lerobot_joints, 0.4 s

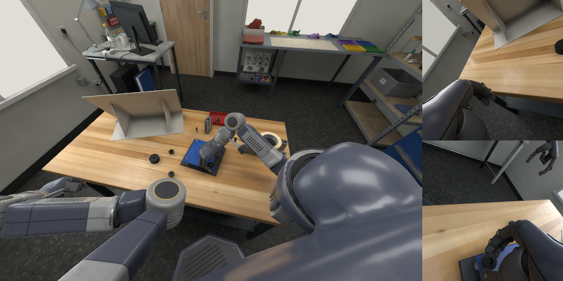R joints 69 41 -73 98 76 -94 -66, 398 -205 864, 0 0 -100, 6 100 0, 21, tips 14 27 124, 24 63 125, 6 63 125, -10 40 60, -21 40 55. L joints -46 64 86 117 -34 -89 -63, 461 259 942, 0 0 -100, -100 0 0, 73, tips 15 -3 125, 24 -91 126, 6 -91 126, -10 -40 66, -21 -39 60. Torso joints 581. Base. Head -30 50. Camera 100 -40 1438, 56 -32 -76, -50 -87 0
{"right_j1.pos": 68.7, "right_j2.pos": 40.9, "right_j3.pos": -73.0, "right_j4.pos": 97.7, "right_j5.pos": 76.0, "right_j6.pos": -93.8, "right_j7.pos": -66.5, "right_grip.pos": 22, "right_thumb_x.pos": 13.6, "right_thumb_y.pos": 26.7, "right_thumb_z.pos": 123.9, "right_index_x.pos": 23.6, "right_index_y.pos": 62.8, "right_index_z.pos": 125.2, "right_middle_x.pos": 6.4, "right_middle_y.pos": 63.4, "right_middle_z.pos": 125.3, "right_ring_x.pos": -10.1, "right_ring_y.pos": 40.3, "right_ring_z.pos": 60.5, "right_little_x.pos": -20.7, "right_little_y.pos": 39.8, "right_little_z.pos": 54.5, "left_j1.pos": -46.3, "left_j2.pos": 63.8, "left_j3.pos": 86.5, "left_j4.pos": 117.2, "left_j5.pos": -33.9, "left_j6.pos": -88.7, "left_j7.pos": -63.0, "left_grip.pos": 76, "left_thumb_x.pos": 15.1, "left_thumb_y.pos": -2.8, "left_thumb_z.pos": 124.5, "left_index_x.pos": 24.0, "left_index_y.pos": -90.6, "left_index_z.pos": 125.5, "left_middle_x.pos": 6.5, "left_middle_y.pos": -90.6, "left_middle_z.pos": 125.6, "left_ring_x.pos": -9.7, "left_ring_y.pos": -40.5, "left_ring_z.pos": 66.3, "left_little_x.pos": -20.9, "left_little_y.pos": -38.8, "left_little_z.pos": 60.0, "t1.pos": 580.6, "forward.pos": 0.0, "left.pos": 0.0, "turn_left.pos": 0.0, "pan.pos": -29.7, "tilt.pos": 49.6}

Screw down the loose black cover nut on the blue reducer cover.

{"right_j1.pos": 90.0, "right_j2.pos": 20.5, "right_j3.pos": -83.7, "right_j4.pos": 116.7, "right_j5.pos": 43.0, "right_j6.pos": -85.5, "right_j7.pos": -30.3, "right_grip.pos": 7, "right_thumb_x.pos": 16.1, "right_thumb_y.pos": 37.1, "right_thumb_z.pos": 121.9, "right_index_x.pos": 22.6, "right_index_y.pos": 56.8, "right_index_z.pos": 123.8, "right_middle_x.pos": 5.9, "right_middle_y.pos": 56.9, "right_middle_z.pos": 123.3, "right_ring_x.pos": -9.8, "right_ring_y.pos": 41.7, "right_ring_z.pos": 56.7, "right_little_x.pos": -20.7, "right_little_y.pos": 39.7, "right_little_z.pos": 52.6, "left_j1.pos": -46.3, "left_j2.pos": 63.9, "left_j3.pos": 86.3, "left_j4.pos": 117.1, "left_j5.pos": -34.1, "left_j6.pos": -88.7, "left_j7.pos": -62.9, "left_grip.pos": 76, "left_thumb_x.pos": 15.2, "left_thumb_y.pos": -2.0, "left_thumb_z.pos": 124.5, "left_index_x.pos": 23.9, "left_index_y.pos": -90.8, "left_index_z.pos": 125.5, "left_middle_x.pos": 6.4, "left_middle_y.pos": -90.8, "left_middle_z.pos": 125.6, "left_ring_x.pos": -9.8, "left_ring_y.pos": -40.5, "left_ring_z.pos": 66.4, "left_little_x.pos": -20.7, "left_little_y.pos": -38.7, "left_little_z.pos": 60.0, "t1.pos": 579.6, "forward.pos": 0.0, "left.pos": -0.1, "turn_left.pos": 0.0, "pan.pos": -29.7, "tilt.pos": 49.6}
